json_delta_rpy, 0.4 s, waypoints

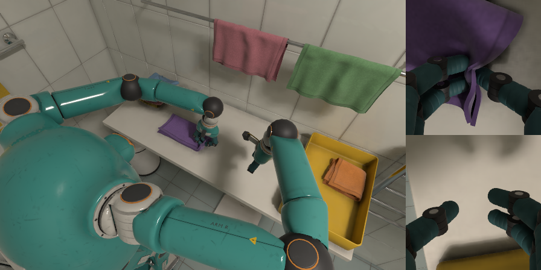R 417 -352 983, 13 23 -97, 99 2 14, 28, tips 0 -23 146, 12 22 147, -12 22 147. L 442 -120 879, -1 16 -99, 9 -98 -16, 3, tips 0 9 142, 12 -12 144, -12 -11 144. Base. Camera -9 -459 1667, 48 37 -79, 58 -81 -2

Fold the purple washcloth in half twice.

{"right": {"position": {"x": 0.2, "y": 0.0, "z": -0.2}, "rotation": {"roll": 0.3, "pitch": 0.0, "yaw": 0.0}, "thumb": {"thumb_x": 0.0, "thumb_y": -0.1, "thumb_z": 0.0}, "index": {"index_x": 0.0, "index_y": 0.1, "index_z": -0.1}, "middle": {"middle_x": 0.0, "middle_y": -0.3, "middle_z": -0.1}}, "left": {"position": {"x": -0.1, "y": 3.2, "z": -1.8}, "grip": 0.01, "thumb": {"thumb_x": 0.0, "thumb_y": -8.1, "thumb_z": -2.4}, "index": {"index_x": 0.0, "index_y": 7.3, "index_z": -2.1}, "middle": {"middle_x": 0.0, "middle_y": 6.8, "middle_z": -1.4}}, "base": {"forward": 0.1, "left": -0.4, "turn_left": 0.0}}
